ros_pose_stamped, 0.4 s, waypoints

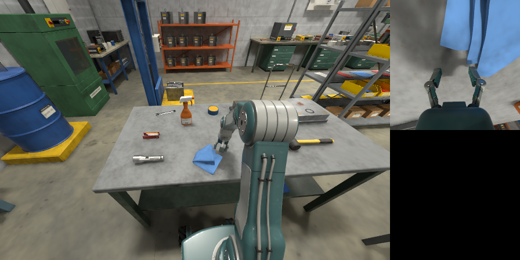R 502 -79 23, 3 7 -100, 36 93 7, 51. Base. Head -8 42. Camera 24 142 630, 74 -10 -67, -14 -99 0
pose: {position: {x: 0.5025, y: -0.0790, z: 0.0231}, orientation: {x: 0.185, y: 0.982, z: 0.035, w: 0.007}}
gripper: {position: 0.0511}
base: {forward: 0.0000, left: 0.0000, turn_left: 0.000}
head: {pan: -0.140, tilt: 0.733}

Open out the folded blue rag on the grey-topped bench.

pose: {position: {x: 0.4957, y: -0.0324, z: 0.0092}, orientation: {x: 0.185, y: 0.980, z: 0.073, w: 0.012}}
gripper: {position: 0.0503}
base: {forward: 0.0001, left: 0.0001, turn_left: 0.000}
